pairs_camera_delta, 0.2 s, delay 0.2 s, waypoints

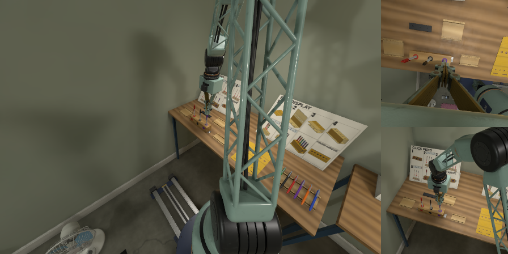R 119 -108 884, 0 74 67, 63 52 -58, 0. Camera 684, 0 -74 -67

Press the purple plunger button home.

position x=+0 y=-1 z=-1 rotation rx=+0.5 ry=+0.1 rz=-0.5
